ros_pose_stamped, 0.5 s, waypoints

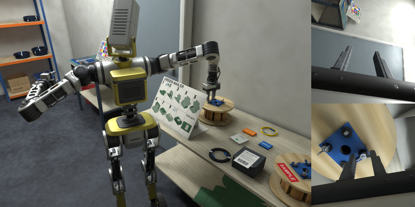R 35 -580 949, 1 -1 -100, -7 100 -1, 33. L 419 394 1129, 91 -41 0, 0 0 100, 50. Base. Camera -1119 223 1620, 84 -29 -46, -34 -94 -2
right_pose: {position: {x: 0.0348, y: -0.5804, z: 0.9494}, orientation: {x: -0.035, y: 0.999, z: -0.003, w: 0.004}}
right_gripper: {position: 0.0327}
left_pose: {position: {x: 0.4186, y: 0.3941, z: 1.1285}, orientation: {x: 0.593, y: 0.386, z: 0.385, w: 0.592}}
left_gripper: {position: 0.0499}
base: {forward: 0.0000, left: 0.0000, turn_left: 0.000}

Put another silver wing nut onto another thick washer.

right_pose: {position: {x: 0.0348, y: -0.5804, z: 0.9465}, orientation: {x: 0.447, y: 0.895, z: -0.002, w: 0.003}}
right_gripper: {position: 0.0009}
left_pose: {position: {x: 0.4185, y: 0.3936, z: 1.1284}, orientation: {x: 0.594, y: 0.386, z: 0.385, w: 0.592}}
